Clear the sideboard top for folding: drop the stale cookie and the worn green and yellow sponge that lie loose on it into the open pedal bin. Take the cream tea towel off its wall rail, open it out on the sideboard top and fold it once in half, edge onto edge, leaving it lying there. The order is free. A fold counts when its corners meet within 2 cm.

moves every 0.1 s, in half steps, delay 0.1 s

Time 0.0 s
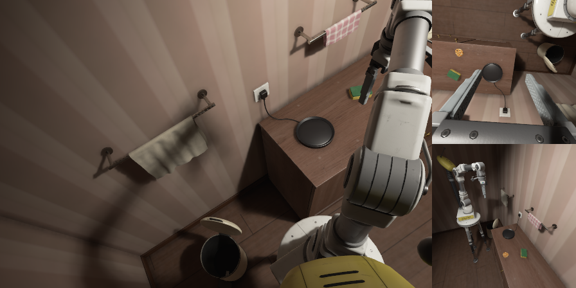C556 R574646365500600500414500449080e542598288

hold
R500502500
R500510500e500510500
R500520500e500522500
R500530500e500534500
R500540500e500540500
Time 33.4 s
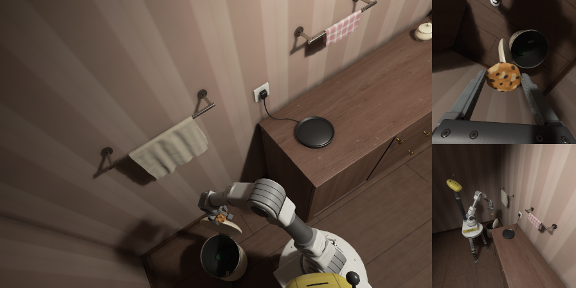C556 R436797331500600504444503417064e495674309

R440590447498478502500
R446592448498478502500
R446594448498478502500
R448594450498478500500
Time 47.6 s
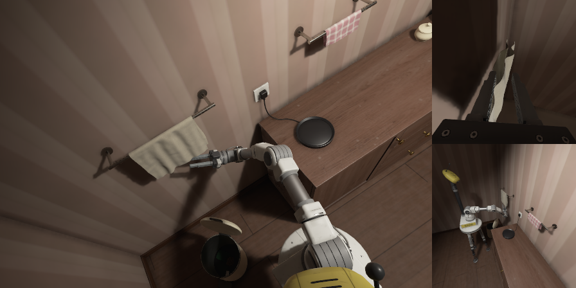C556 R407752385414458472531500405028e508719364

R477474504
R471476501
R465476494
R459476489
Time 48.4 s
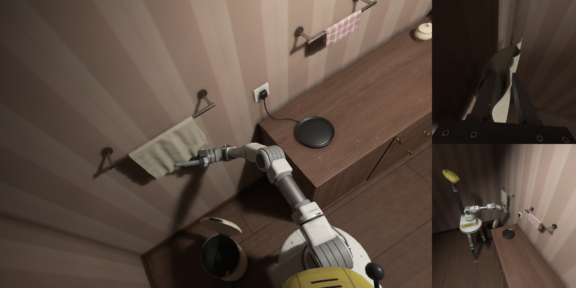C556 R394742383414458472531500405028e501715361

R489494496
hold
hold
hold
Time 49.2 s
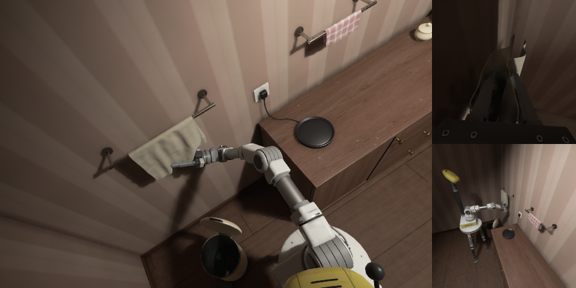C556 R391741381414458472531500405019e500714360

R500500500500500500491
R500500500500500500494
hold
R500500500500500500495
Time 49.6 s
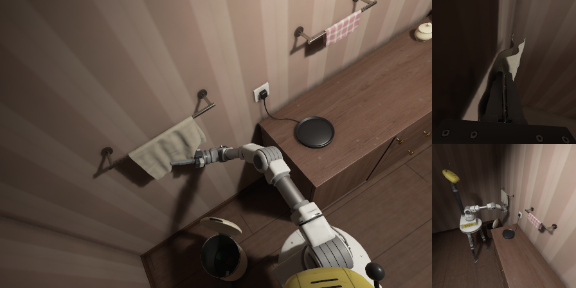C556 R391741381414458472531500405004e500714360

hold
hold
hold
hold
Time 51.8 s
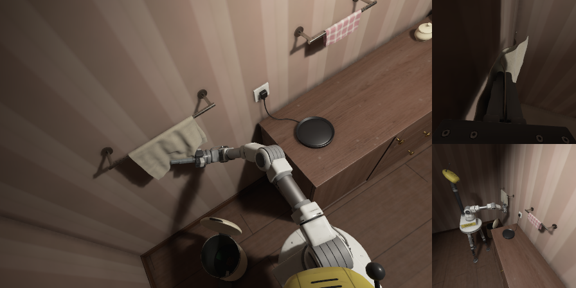C556 R392740383412457477528493404002e504713362

R513470504474506495500e546472514
R515464497470506495500e552466513
R517456485467502494500e563464513
R517446471465498494500e567464512
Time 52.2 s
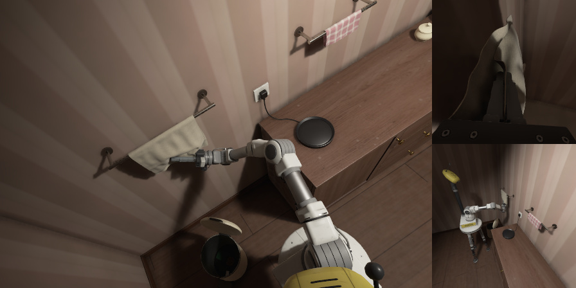C556 R394734383410457488524477406002e511708364

R520438457461494493500e574462509
R525432439459490491500e576460505
R528430424459484491500e577462501
R532428408459480491500e580464498
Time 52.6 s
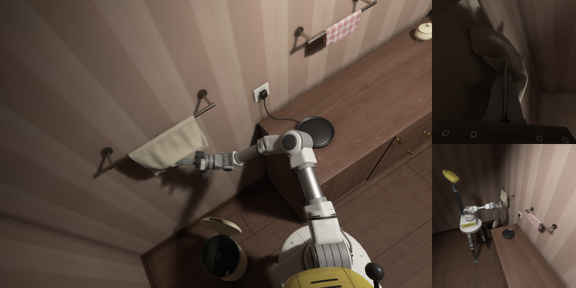C556 R399721373408460496525450417002e526701365

R537428397461478489500e578466494
R544432388464476487500e577466489
R548438378468474488500e571474488
R550446377470474489500e565480487
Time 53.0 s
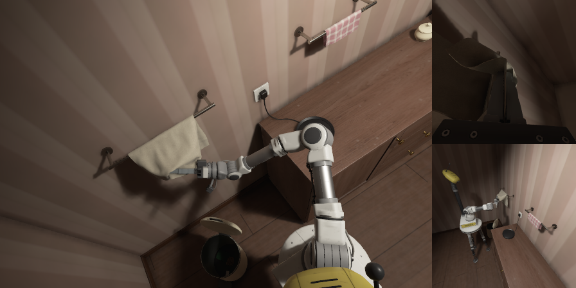C556 R408705349406467491532426441002e545692364

R552456379473474489500e559486488
R552466387477476490500e551490489
R548476401483478491500e543494489
R541484416487482492500e534498492
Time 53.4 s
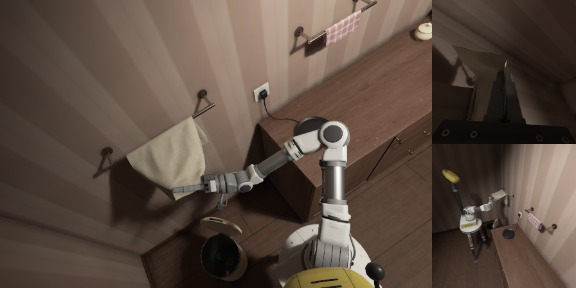C556 R417698328406471482534416458002e554689362

R534492435491486494500
R524496456492490497500
R512498478496494497500
hold
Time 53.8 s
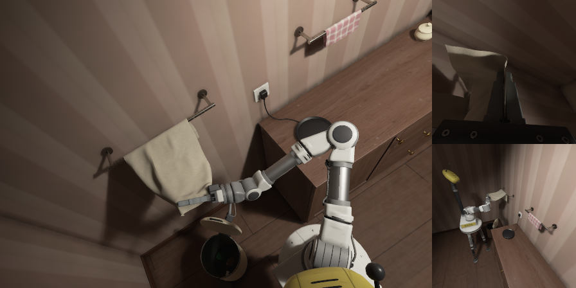C556 R423697316407474476533412466002e559688360

hold
hold
hold
hold
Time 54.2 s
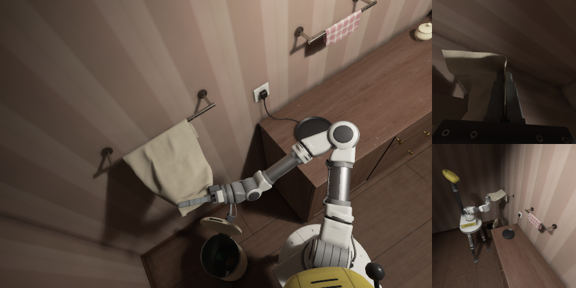C556 R423697316407474475533412466002e560688360

R498500500
R494504501498500500500
R485508503496498499500
R473514505492496497500e477528516
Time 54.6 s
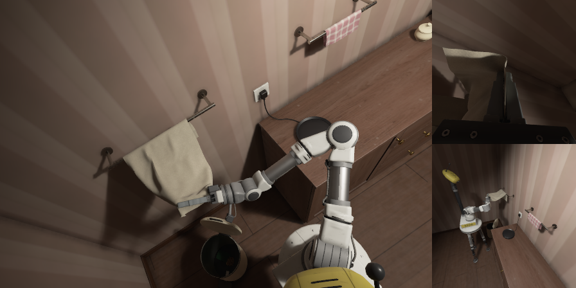C556 R422697316407474475533412467002e559688360

R460522505489494492500e464532518
R445528498480492484500e452532520
R438528481468486474500e444522517
R450514459459480466500e452504508
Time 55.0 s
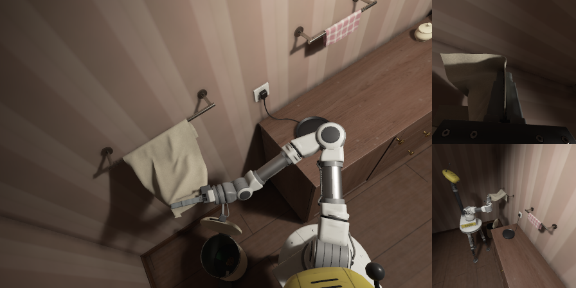C556 R413702316406478473528406478002e552694364

R472494452458482462500e472480497
R489476468460486460500e498462489
R496460489459492458500e512444480
R500446502457496458500
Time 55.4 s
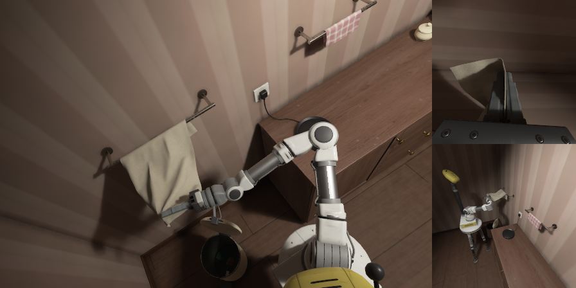C556 R408699309406497466499401512002e546689363

R505436497455496455500
R510426488454494451500
R513416482450494449500
R516408489449496446500e511406435
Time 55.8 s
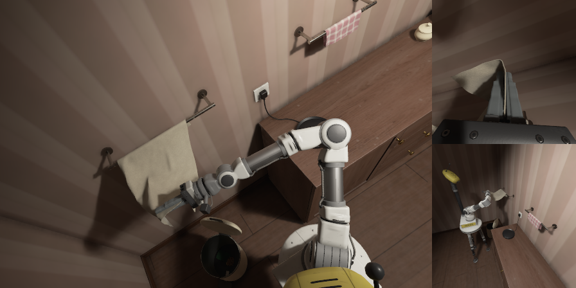C556 R409684308409516461466416543002e550672353

R515408509452500449500e508412432
R516402527454504451500
R518402534457506456500
R523398532460508460500
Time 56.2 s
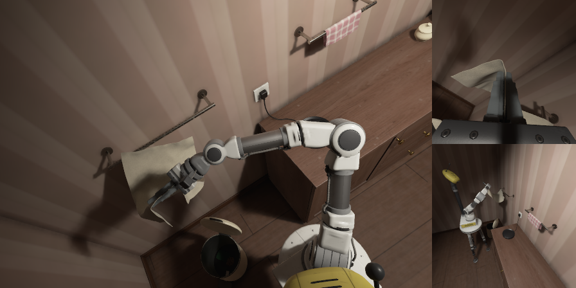C556 R413665311417533455444450566002e550655339

R528396527464508465500
R531398520468508472500
R534402512474506477500
R537408507477504480500e484468454
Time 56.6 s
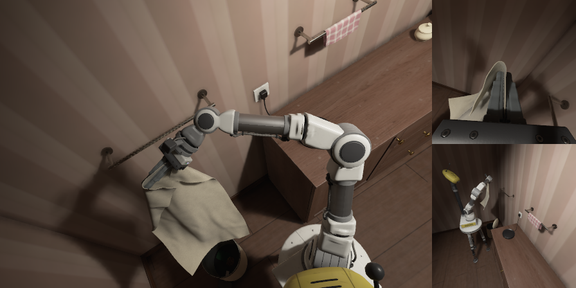C556 R419644316422539451441478578002e548646329

R538414503481502482500
R535422496484502487500
R532434493488502490500
R528448493491502492500
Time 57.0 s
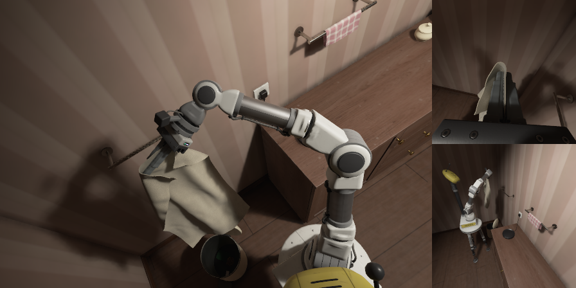C556 R426628315425541448441494580002e545641322

R523460494493500495500
R517472497495500495500
R509482497
hold
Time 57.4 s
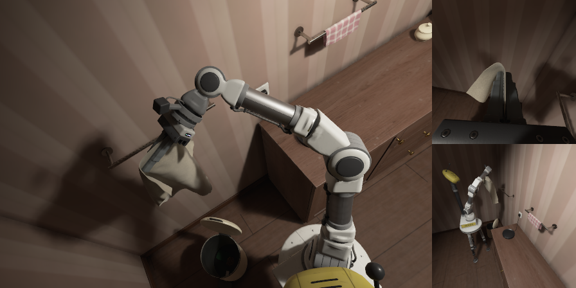C556 R430622314426542447441499581002e544640320

hold
R502500500
hold
hold
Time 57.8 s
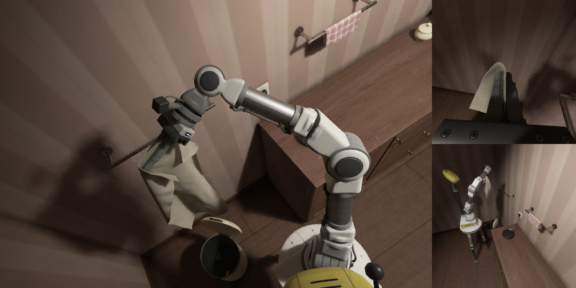C556 R430621314426542447441499581002e544640319

hold
hold
hold
hold
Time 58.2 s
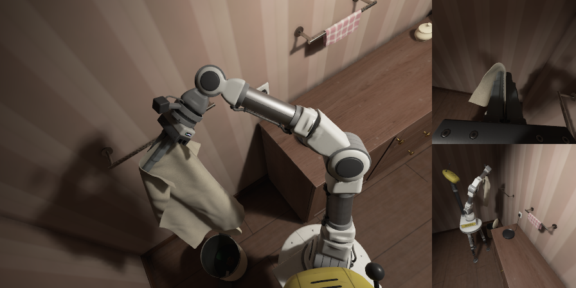C556 R430621314426542447441498581002e544640319

hold
hold
hold
hold
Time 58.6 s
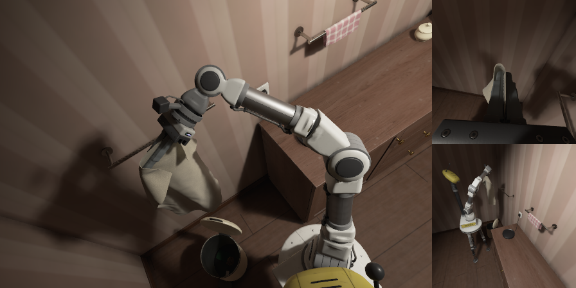C556 R430621314426542447441498581002e544640319

hold
hold
hold
hold
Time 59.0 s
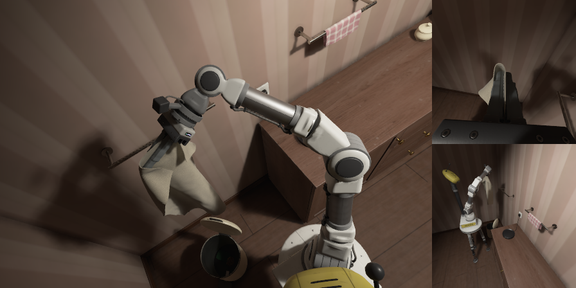C556 R430621314426542447441498581002e544640319

hold
hold
hold
hold
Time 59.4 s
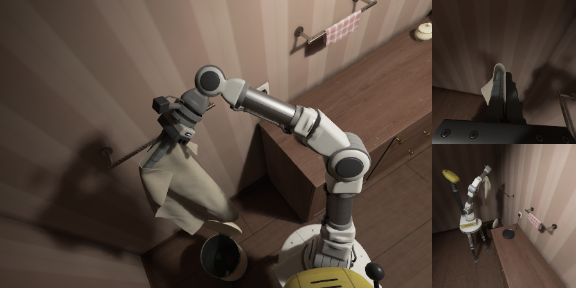C556 R430621314426542447441498581002e544640319

hold
hold
hold
hold
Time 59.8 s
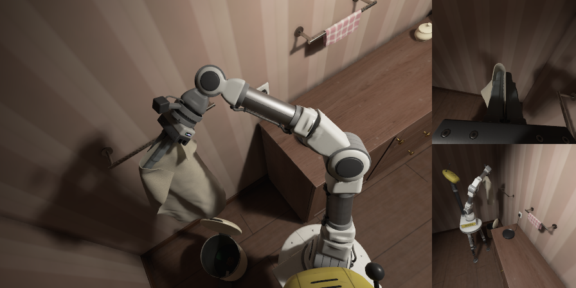C556 R430621314426542447441498581002e544640319

hold
hold
hold
hold
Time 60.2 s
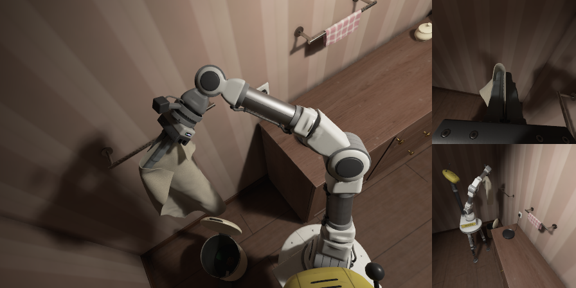C556 R430621314426542447441498581002e544640319

hold
hold
hold
hold
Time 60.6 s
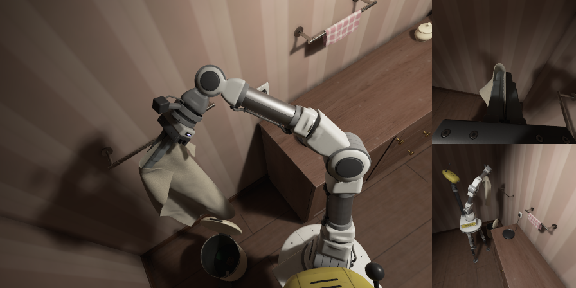C556 R430621314426542447441498581002e544640319

hold
hold
hold
hold
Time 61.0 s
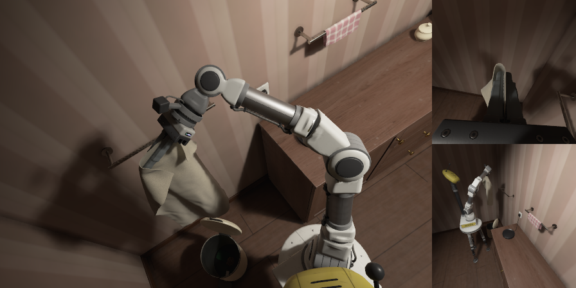C556 R430621314426542447441498581002e544640319

hold
hold
hold
hold
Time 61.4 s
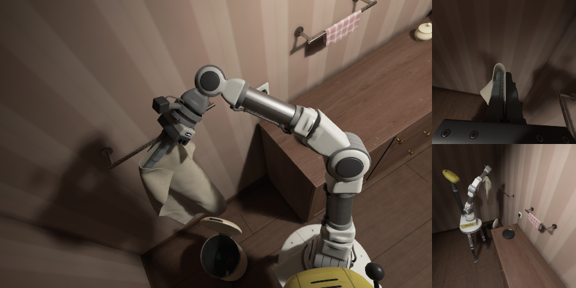C556 R430621314426542447441498581002e544640319

hold
R504508511498506500500
R508516524498514500500
R515524539500522500500
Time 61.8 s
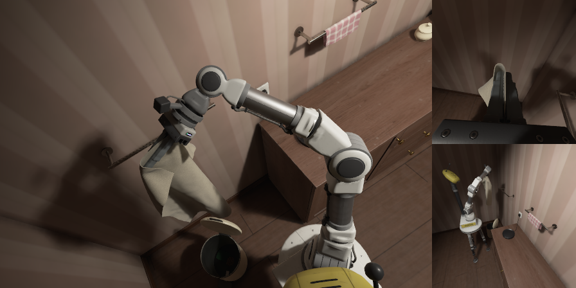C556 R431623317424541450444499583002e547640319

R518530548500526500500
R519534554500530498500
R521534554500530498500
R521532552500530498500
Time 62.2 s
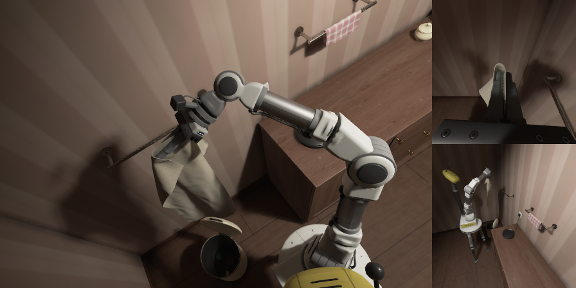C556 R434628325417542463459499591002e555639315

R521532554500530500500
R521534554500530500500
R523534555500530500500
R523534553500530498500
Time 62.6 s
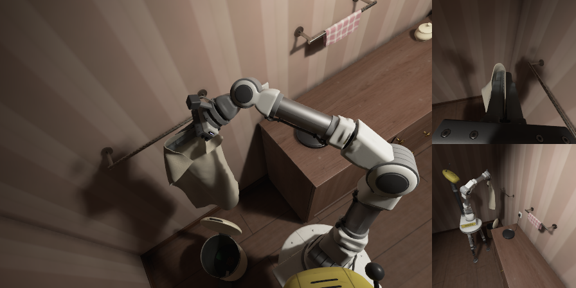C556 R439635336411542481479499598002e563639309

R523534553500530498500
R524536551500530500500
R525536551500530500500
R528536550500530500500
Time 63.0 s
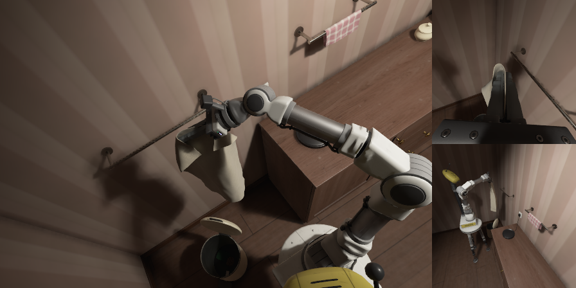C556 R444642347409542500499500600002e569639302

R528536548500530498500
R530536548500532498500
R528538546498530498500
R531542544498530500500
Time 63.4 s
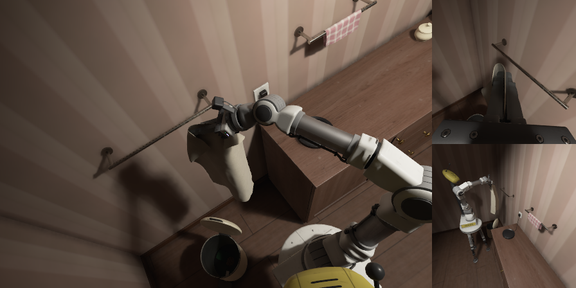C556 R449650357411542519521499598002e572638295

R536544547500530500500
R540546548502530500500
R542550548500530500500
R547552547500530500500
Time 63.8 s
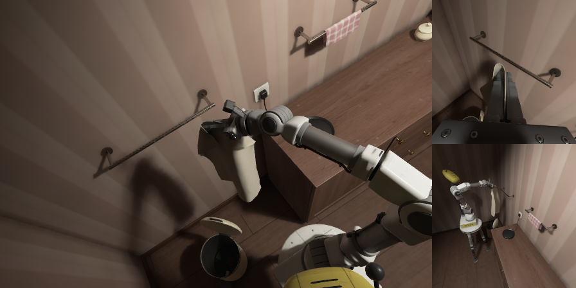C556 R457659366417542537540500592002e574638287

R549554545500532500500
R548554541500532498500
R548556539500530498500
R552558538500530500500
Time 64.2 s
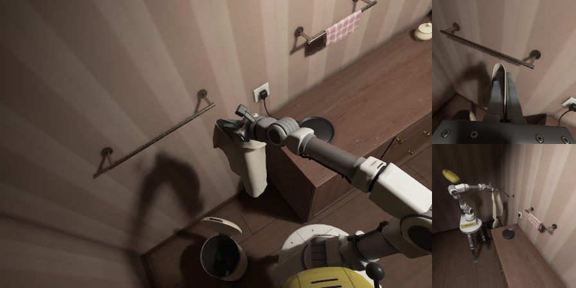C556 R466669375427542553559500581002e572637280

R554558538500530500500
R553558536500530500500
R553556536500530500500
R555556536500532500500
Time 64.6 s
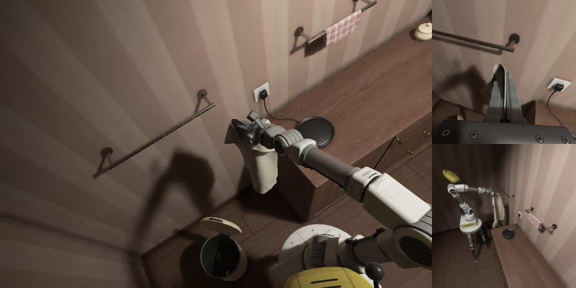C556 R477681382439542567574500567002e568635274

R551554533498530498500
R540546527498524498500
R529530519500516500500
R515514509
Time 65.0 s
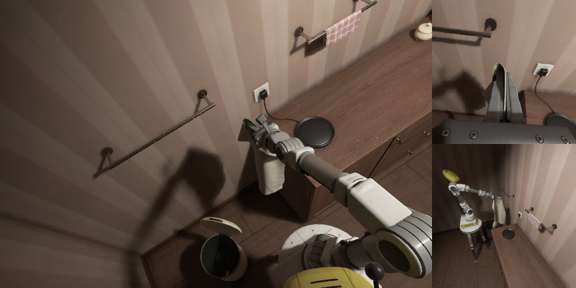C556 R486691388453543577585500553002e559633271

R506506503500504500500
hold
hold
hold
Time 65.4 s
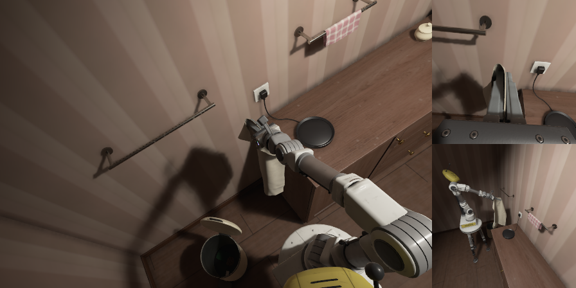C556 R487692389454542578586500550002e557632271

hold
hold
hold
hold
